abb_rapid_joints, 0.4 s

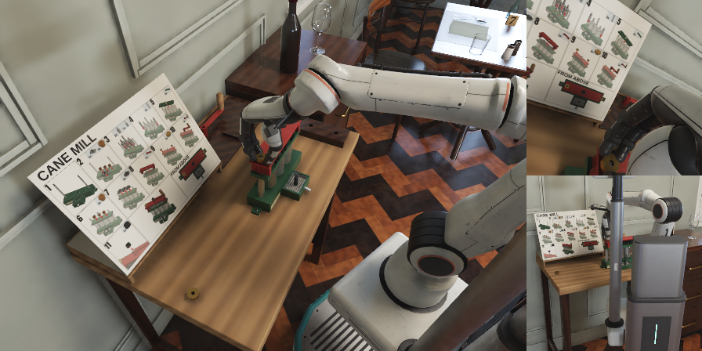R joints -29 -23 120 -35 58 18, 466 183 195, 2 1 -100, 100 7 2, 16, tips 14 48 175, 35 83 177, 9 88 178, -14 60 79, -34 60 72. Torso joints 379. Camera -29 578 792, 53 -43 -73, -63 -78 0
MoveAbsJ [-28.9,-23.3,119.6,-35.1,58.2,17.9], vmax, fine, tool0;
g_MoveTo 15.7;
Set_thumb [14.3,48.2,175.3];
Set_index [35.2,82.7,177.2];
Set_middle [8.8,87.8,178.1];
Set_ring [-13.8,59.9,79.2];
Set_little [-33.8,59.6,72.3];
Set_torso [379.2];

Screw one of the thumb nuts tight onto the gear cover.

MoveAbsJ [-29.0,-23.2,119.5,-35.8,58.6,18.7], vmax, fine, tool0;
g_MoveTo 23.3;
Set_thumb [15.7,42.3,175.4];
Set_index [34.7,89.7,177.6];
Set_middle [8.8,93.3,178.2];
Set_ring [-13.8,58.8,81.3];
Set_little [-32.4,59.1,73.8];
